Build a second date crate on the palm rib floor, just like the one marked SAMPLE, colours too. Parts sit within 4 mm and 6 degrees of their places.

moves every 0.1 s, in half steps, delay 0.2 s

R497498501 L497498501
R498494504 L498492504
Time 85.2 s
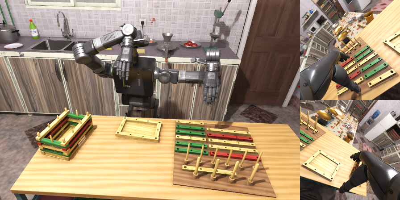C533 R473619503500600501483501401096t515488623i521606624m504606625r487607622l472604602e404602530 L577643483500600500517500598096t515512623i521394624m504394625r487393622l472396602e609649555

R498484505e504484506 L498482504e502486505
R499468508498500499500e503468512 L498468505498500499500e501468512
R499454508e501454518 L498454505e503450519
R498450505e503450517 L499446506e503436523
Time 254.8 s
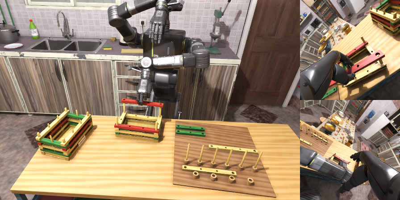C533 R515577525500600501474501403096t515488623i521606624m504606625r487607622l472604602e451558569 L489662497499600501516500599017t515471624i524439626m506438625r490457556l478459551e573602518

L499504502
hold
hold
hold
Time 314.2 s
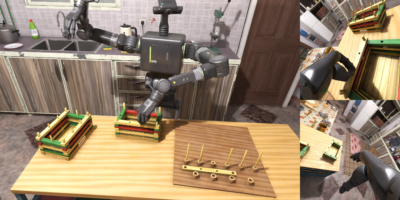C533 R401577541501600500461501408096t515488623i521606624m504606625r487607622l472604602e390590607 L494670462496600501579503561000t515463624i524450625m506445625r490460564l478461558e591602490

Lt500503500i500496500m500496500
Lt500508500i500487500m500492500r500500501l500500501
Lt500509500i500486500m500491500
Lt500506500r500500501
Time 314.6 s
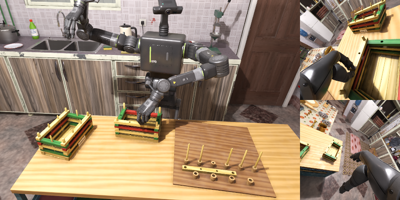C533 R401577541501600500461501408096t515488623i521606624m504606625r487607622l472604602e390590607 L494670462496600501579503561007t515465624i524446625m506441625r490460564l478461558e591602490

Lt500503500i500496500l501500501
hold
hold
L502488501
L502472501
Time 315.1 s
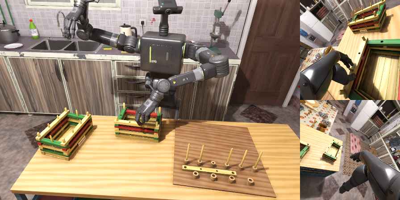C533 R401577541501600500461501408096t515488623i521606624m504606625r487607622l472604602e390590607 L494670462496600501579503561025t515473624i524433625m506433625r490460566l479461560e591602490

L502452501e505472504
L502442501e504462506
L502448501
L502474501
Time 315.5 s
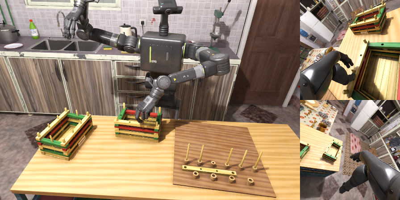C533 R401577541501600500461501408096t515488623i521606624m504606625r487607622l472604602e390590607 L494664462496600500579503561025t515473624i524433625m506433625r490460566l479461560e591599490

hold
hold
hold
L526498485500494500500
L554498467500486500500
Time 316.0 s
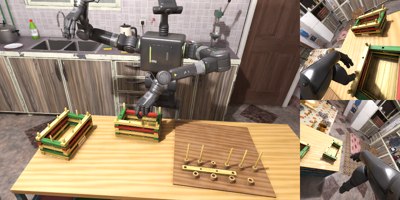C533 R401577541501600500461501408096t515488623i521606624m504606625r487607622l472604602e390590607 L493659462496600501579503561025t515473624i524433625m506433625r490460566l479461560e591595491

L587498447500476500500
L607498436501470498500e562496519
L617498427501468498500
L619498424501468498500
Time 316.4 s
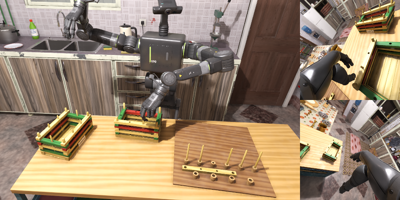C533 R400577541501600500461501408096t515488623i521606624m504606625r487607622l472604602e390590607 L503659456496600500573503568025t515473624i524433625m506433625r490460566l479461560e598596492

L618498426501468498500
L617500427501468498500e548502521
L620500426499466497500e541500520
L619498428499468497500e534502517
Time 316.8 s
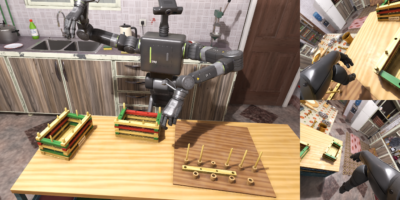C533 R401577541501600500461501408096t515488623i521606624m504606625r487607622l472604602e390590606 L526659440497600500556501583025t515473624i524433625m506433625r490460566l479461560e611597497

L619502428500468496500e528510515
L610498430501470498500e517504510
L588504445501476498500
L561504461498482499500
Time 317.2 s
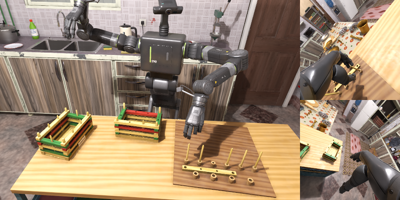C533 R401577541501600500461501408096t515488623i521606624m504606625r487607622l472604602e390590607 L550659425499600500536500593025t515473624i524433625m506433625r490460566l479461560e618597500

L530506482
hold
L500498500
hold
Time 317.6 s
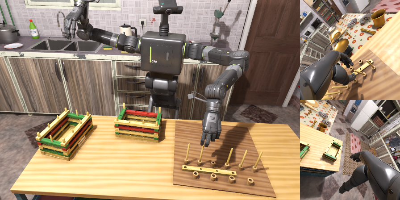C533 R401577541501600500461501408096t515488623i521606624m504606625r487607622l472604602e390590607 L564660416499600500523500597025t515473624i524433625m506433625r490460566l479461560e619599501

hold
hold
L500510500
L500522500
L500530500
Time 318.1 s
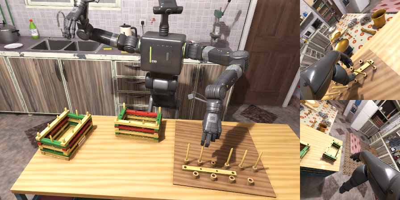C533 R401577541501600500461501408096t515488623i521606624m504606625r487607622l472604602e390590607 L564660416500600500523500597025t515473624i524433625m506433625r490460566l479461560e619599501

L500528500
L502528501
L502524501
L502514501
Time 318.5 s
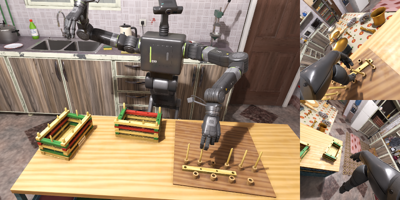C533 R401577541501600500461501408096t515488623i521606624m504606625r487607622l472604602e390590607 L564666416500600500523500597025t515473624i524433625m506433625r490460566l479461560e619601500

L499504502
hold
Lt500496500i500502500m500503500
Lt500494500i500504500m500505500
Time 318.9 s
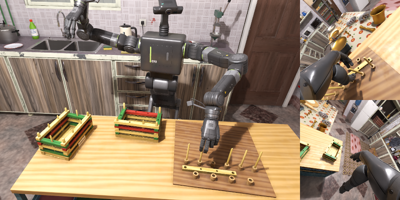C533 R401577541501600500461501408096t515488623i521606624m504606625r487607622l472604602e390590607 L564669416500600500523500597025t515473624i524433625m506433625r490460566l479461560e618603500

Li500504500m500505500
Lt500495500i500505500m500505500
Lt500496500i500505500m500505500
Lt500496500i500505500m500505500
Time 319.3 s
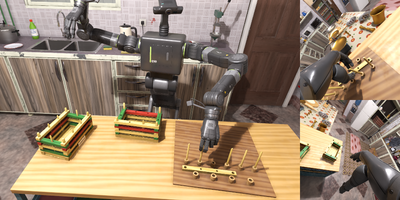C533 R401577541501600500461501408096t515488623i521606624m504606625r487607622l472604602e390590607 L563669416500600500523500597016t515468624i524437625m506437625r490460566l479461560e618603500

Lt500496500i500505500m500505500
Lt500496500i500505500m500505500
Lt500496500i500505500m500505500
Lt499495500i500505500m500504500
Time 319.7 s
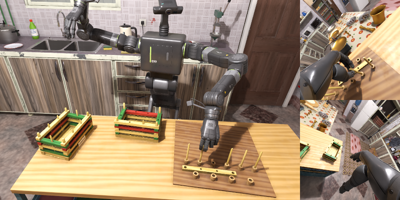C533 R401577541501600500461501408096t515488623i521606624m504606625r487607622l472604602e390590607 L563669416500600500523500597005t515463624i524443625m506444625r490460566l479461560e618603500

Lt500499499i499500499m500500499
Lr500500499l500500499
hold
Lt500499500i500501500m500501500
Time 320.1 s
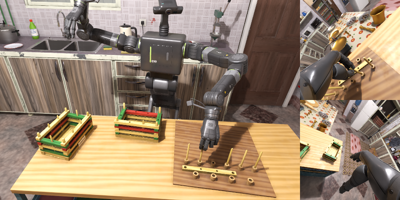C533 R401577541501600500461501408096t515488623i521606624m504606625r487607622l472604602e390590607 L563669416500600500523500597000t515461625i524447626m506447626r490460566l479461560e618603500

Lr500500499l500499499
hold
L502482501
L502456501
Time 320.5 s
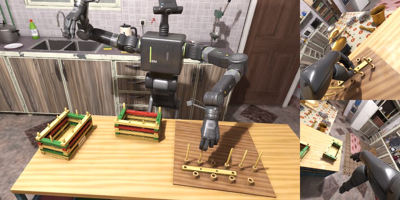C533 R401577541501600500461501408096t515488623i521606624m504606625r487607622l472604602e390590607 L564669416500600500523500597000t516461624i524445625m506447625r490460565l479461558e618603500

L493424506e500462504
L476400515500504500500
L446404533500512500500
L415432550502522501500
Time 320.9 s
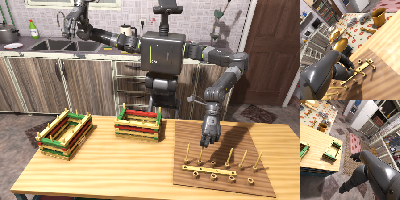C533 R401577541501600501461501408096t515488623i521606624m504606625r487607622l472604602e390590607 L563662416500600500523500597000t515461625i524445625m506447625r490460564l479460558e619599501

L394462560503526499500
L387472564500528500500e468478488
L387478564500528500500e459478484
L386480565501528503500e456478485
